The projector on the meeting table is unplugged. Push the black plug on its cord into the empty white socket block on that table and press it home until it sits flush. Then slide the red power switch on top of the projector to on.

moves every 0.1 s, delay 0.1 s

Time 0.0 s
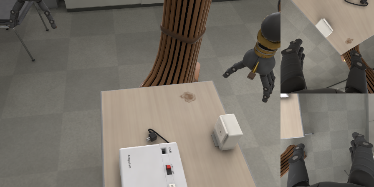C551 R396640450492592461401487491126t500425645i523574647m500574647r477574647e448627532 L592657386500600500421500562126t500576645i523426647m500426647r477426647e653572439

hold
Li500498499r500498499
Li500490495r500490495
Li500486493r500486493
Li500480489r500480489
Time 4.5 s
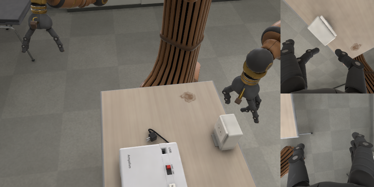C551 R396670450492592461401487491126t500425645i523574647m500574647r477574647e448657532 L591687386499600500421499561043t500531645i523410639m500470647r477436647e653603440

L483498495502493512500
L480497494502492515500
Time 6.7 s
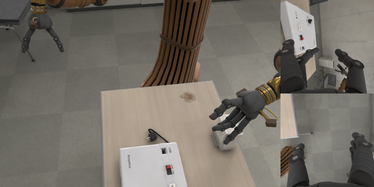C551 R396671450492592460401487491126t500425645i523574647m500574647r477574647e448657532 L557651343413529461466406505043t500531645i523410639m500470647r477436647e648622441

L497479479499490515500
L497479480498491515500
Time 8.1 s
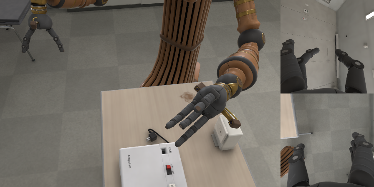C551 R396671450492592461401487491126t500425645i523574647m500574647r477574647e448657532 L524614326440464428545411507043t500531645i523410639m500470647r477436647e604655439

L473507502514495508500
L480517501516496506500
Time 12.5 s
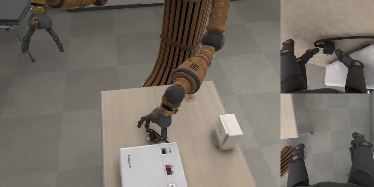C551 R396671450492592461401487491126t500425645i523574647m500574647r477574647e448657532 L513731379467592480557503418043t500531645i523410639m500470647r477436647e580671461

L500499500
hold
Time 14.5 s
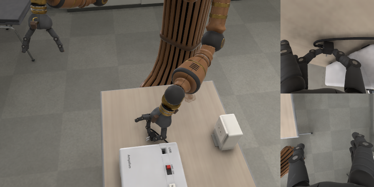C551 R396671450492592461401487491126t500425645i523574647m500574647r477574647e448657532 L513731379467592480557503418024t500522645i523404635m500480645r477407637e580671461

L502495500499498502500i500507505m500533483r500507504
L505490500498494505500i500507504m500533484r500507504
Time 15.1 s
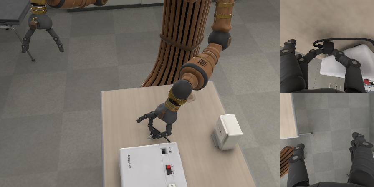C551 R396671450492592461401487490126t500425645i523574647m500574647r477574647e448657532 L517724379457585469570509429023t500522645i523416642m500481645r477420644e591673466

L511492501496487512500
L511495501496487513500
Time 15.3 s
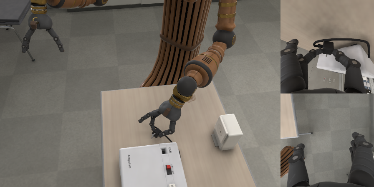C551 R396671450492592461401487490126t500425645i523574647m500574647r477574647e448657532 L519722379453580462576514436023t500522645i523419644m500481645r477422645e597673470

L511497501496487513500
L511498500496486512500
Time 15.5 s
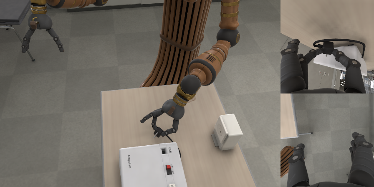C551 R396671450492592461401487490126t500425645i523574647m500574647r477574647e448657532 L521721379451575457579519442023t500522645i523420645m500481645r477422645e600674471

L511498500496486512500
L511498501496487512500
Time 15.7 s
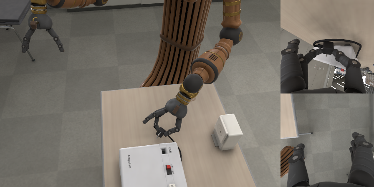C551 R396671450492592461401487491126t500425645i523574647m500574647r477574647e448657532 L524721378449568447584526452023t500522645i523420645m500481645r477422645e606674477

L511498501496487512500
L510497501496487512500
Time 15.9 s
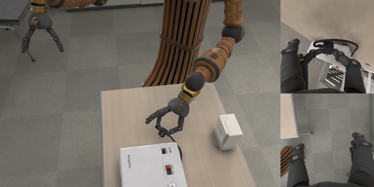C551 R396671450492592461401487491126t500425645i523574647m500574647r477574647e448657532 L526720378449563442585531458023t500522645i523420645m500481645r477422645e607674479

L510498501496487512500
L511499501496486512500
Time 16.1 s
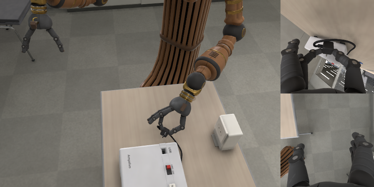C551 R396671450492592461401487491126t500425645i523574647m500574647r477574647e448657532 L529719378449555433586540468023t500522645i523420645m500481645r477422645e610674484

L511498501496486512500
L510498500495486512500
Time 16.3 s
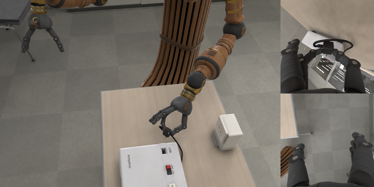C551 R396671450492592461401487491126t500425645i523574647m500574647r477574647e448657532 L531719378452548427585547476023t500522645i523420645m500481645r477422645e611674487

L510498500496487512500
L509498501497488511500
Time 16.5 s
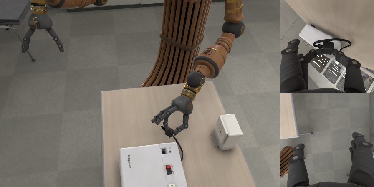C551 R396671450492592461401487491126t500425645i523574647m500574647r477574647e448657532 L533719378455543422583552481023t500522645i523420645m500481645r477422645e610674489

L508498501497489510500
L509499500497489509500
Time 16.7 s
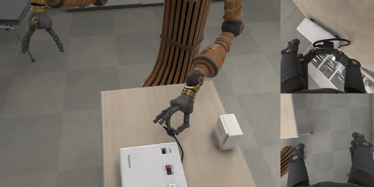C551 R396671450492592461401487491126t500425645i523574647m500574647r477574647e448657532 L535718378459537416579560488023t500522645i523420645m500481645r477422645e609675493

L510499500497489509500
L511498500496488510500
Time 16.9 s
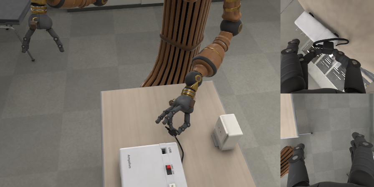C551 R396671450492592461401487491126t500425645i523574647m500574647r477574647e448657532 L537718378464532412575565493023t500522645i523420645m500481645r477422645e608675494

L512497500496487511500
L513497500496487512500t500478491i500501500m500534482
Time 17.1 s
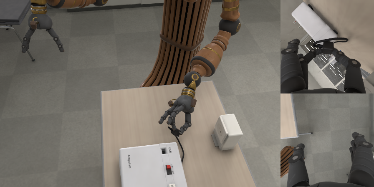C551 R396671450492592461401487491126t500425645i523574647m500574647r477574647e448657532 L539718378469528409572570497023t500522645i523420645m500481645r477422645e608676495

L515498500496487512500
L515498500496486512500
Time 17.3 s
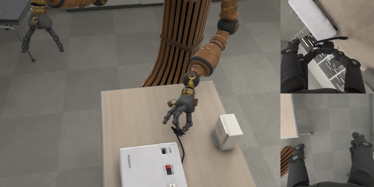C551 R396671450492592461401487491126t500425645i523574647m500574647r477574647e448657532 L543717378475523406565576502023t500522645i523421645m500481645r477422645e606676497

L514498500496486512500
L514498500496486512500
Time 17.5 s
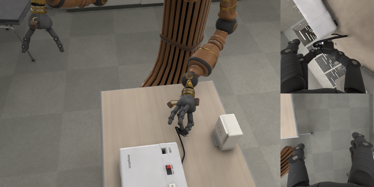C551 R396671450492592461401487491126t500425645i523574647m500574647r477574647e448657532 L547716378486517403555583506023t500522645i523422645m500481645r477422645e604677499

L514497500496486512500
L515497500496486512500
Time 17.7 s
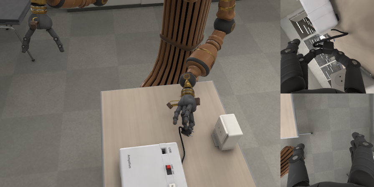C551 R396671450492592461401487491126t500425645i523574647m500574647r477574647e448657532 L550716378495513401546588509023t500522645i523421645m500481645r477422645e602677499

L514498500496486512500
L514499500496486512500
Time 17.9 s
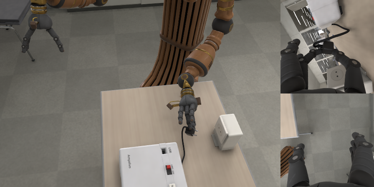C551 R396671450492592461401487491126t500425645i523574647m500574647r477574647e448657532 L553715378502511401539592511023t500522645i523421645m500481645r477422645e601677499

L514498499496487512500
L514498499496487512500
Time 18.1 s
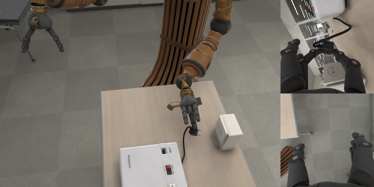C551 R396671450492592461401487491126t500425645i523574647m500574647r477574647e448657532 L557715377513508401526596511023t500522645i523421645m500481645r477422645e597678498

L515498500497486512500
L514498500497486512500
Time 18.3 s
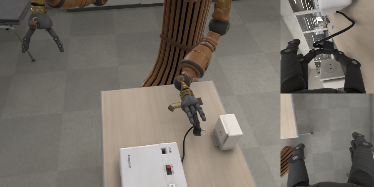C551 R396671450492592461401487491126t500425645i523574647m500574647r477574647e448657532 L561714377523507403516598511023t500522645i523421645m500481645r477422645e595678497

L513498500496486512500
L513500500496486512500
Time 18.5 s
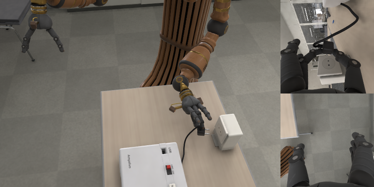C551 R396671450492592460401487491126t500425645i523574647m500574647r477574647e448657532 L563714377530507405508599509023t500522645i523421645m500481645r477422645e594678497

L512501501497487511500
L511502501497488510500
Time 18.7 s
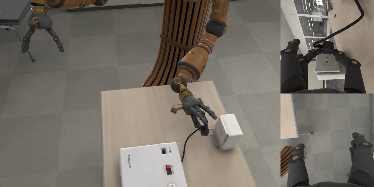C551 R396671450492592461401487491126t500425645i523574647m500574647r477574647e448657532 L567715378541508409496600506023t500522645i523421645m500481645r477422645e591678494

L508501501497490509500
L505500501499493506500t500478492i500501500m500534481
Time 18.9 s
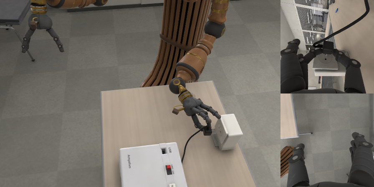C551 R396671450492592461401487491126t500425645i523574647m500574647r477574647e448657532 L569715378547508412488599503023t500522645i523421645m500481645r477422645e589678493

hold
L501499500
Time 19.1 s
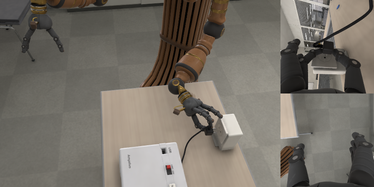C551 R396671450492592461401487491126t500425645i523574647m500574647r477574647e448657532 L569715378549509413486599503023t500522645i523422645m500481645r477422645e589678492

hold
hold
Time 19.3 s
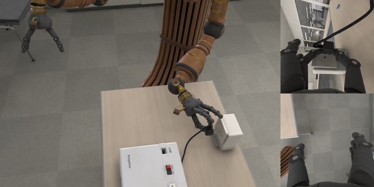C551 R396671450492592461401487491126t500425645i523574647m500574647r477574647e448657532 L570715378549509413486599503023t500523645i523423645m500482644r477422645e589678492

hold
L500499500499499499500
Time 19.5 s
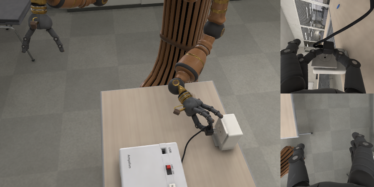C551 R396671450492592461401487491126t500425645i523574647m500574647r477574647e448657532 L570715378549509413486599503023t500523645i523423645m500482644r477422645e589678492

L501499500499497499500
L502499500499496499500
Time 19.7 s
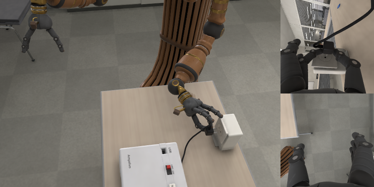C551 R396671450492592461401487491126t500425645i523574647m500574647r477574647e448657532 L570715378550508414487599502023t500523645i523423645m500482644r477422645e588678492

L502500500499496498500
L503500500499497498500
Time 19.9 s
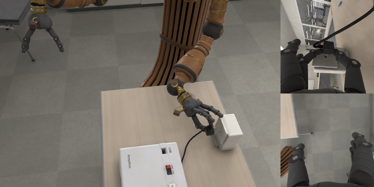C551 R396671450492592461401487491126t500425645i523574647m500574647r477574647e448657532 L570715378553507415488599501023t500523645i523423645m500482644r477422645e587678491

L505499500
L506499501
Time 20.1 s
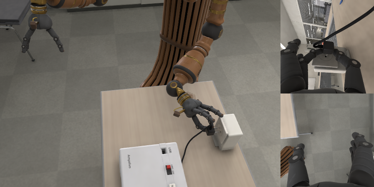C551 R396671450492592461401487491126t500425645i523574647m500574647r477574647e448657532 L571715378555506416489599500023t500523645i523423645m500482644r477422645e587678490

L506499501
L506500500
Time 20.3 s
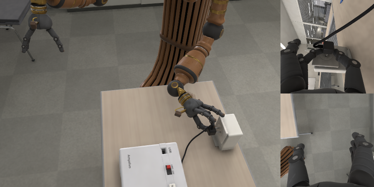C551 R396671450492592461401487491126t500425645i523574647m500574647r477574647e448657532 L572715378555506416489599500023t500523645i523423645m500482644r477422645e587678490

L505500500
L505500500
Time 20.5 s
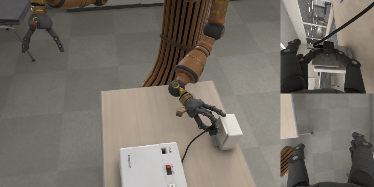C551 R396671450492592460401487491126t500425645i523574647m500574647r477574647e448657532 L573715378554506416489599500023t500523645i523423645m500482644r477422645e589678490

L506500499
L507500499
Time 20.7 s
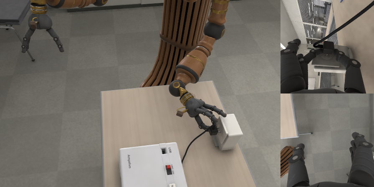C551 R396671450492592460401487491126t500425645i523574647m500574647r477574647e448657532 L574714378554506416489599500023t500523645i523423645m500482644r477422645e589678490

L508500499
L508500498
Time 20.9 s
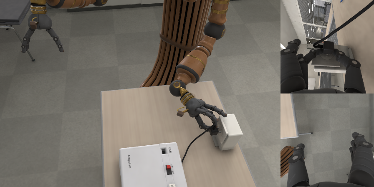C551 R396671450492592460401487491126t500425645i523574647m500574647r477574647e448657532 L574714378554506416489599500023t500523645i523423645m500482644r477422645e590678490

hold
hold
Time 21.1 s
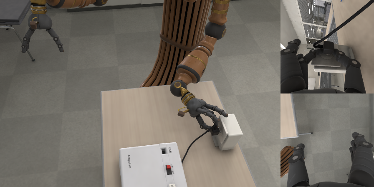C551 R396671450492592460401487491126t500425645i523574647m500574647r477574647e448657532 L575714378554506416489599500023t500523645i523423645m500482644r477422645e590678490

hold
L503500499t500488496m500518493
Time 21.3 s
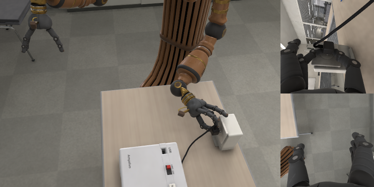C551 R396671450492592460401487491126t500425645i523574647m500574647r477574647e448657532 L575714378554506416489599500023t500523645i523423645m500482644r477422645e590678490

L502500500t500501500m500501500
L501500501t500502500m500499500
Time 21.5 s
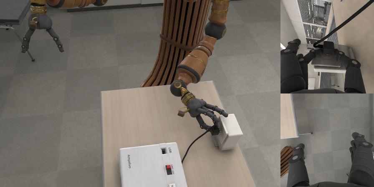C551 R396671450492592460401487491126t500425645i523574647m500574647r477574647e448657532 L575714378554506416489599500025t500524645i523423645m500481644r477422645e590678490

L500500502t500502500m500498500
L496500505t500503500m500497500
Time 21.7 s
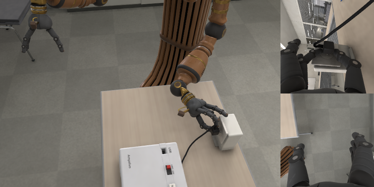C551 R396671450492592461401487491126t500425645i523574647m500574647r477574647e448657532 L575715378555506416489599500028t500526645i523423645m500480644r477422645e590678491

L491500507t500503500i500498499r500498499
L488500505500503497500m500498500
